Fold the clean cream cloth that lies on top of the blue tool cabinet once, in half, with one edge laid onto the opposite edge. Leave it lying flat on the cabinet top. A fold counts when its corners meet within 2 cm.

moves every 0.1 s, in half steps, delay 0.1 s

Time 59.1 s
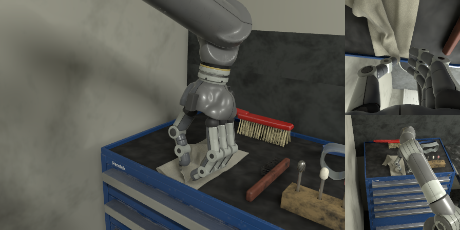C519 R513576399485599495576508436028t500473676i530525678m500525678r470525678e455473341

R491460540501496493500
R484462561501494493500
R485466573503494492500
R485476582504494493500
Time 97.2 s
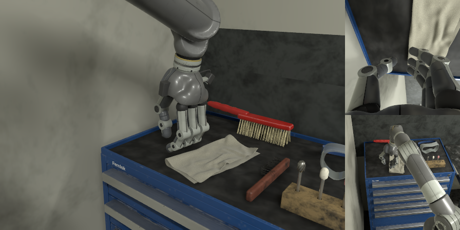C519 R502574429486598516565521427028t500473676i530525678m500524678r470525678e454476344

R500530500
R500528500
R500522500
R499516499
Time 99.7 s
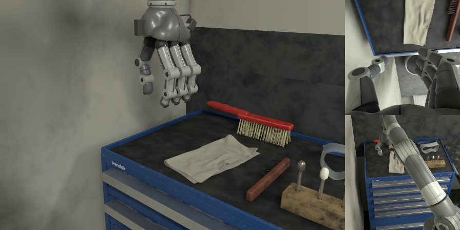C519 R495543421500600500566500425074t500450676i530548678m500548678r470548678e442464338

hold
hold
hold
hold
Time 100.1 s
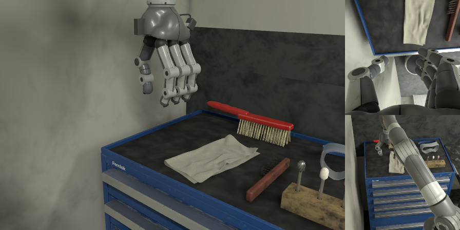C519 R495543421500600500566500425074t500450676i530548678m500548678r470548678e442464338

hold
hold
hold
hold
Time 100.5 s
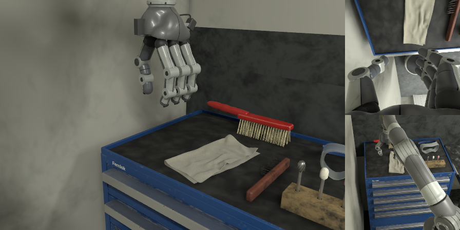C519 R495543421500600500566500425074t500450676i530548678m500548678r470548678e442464338

done
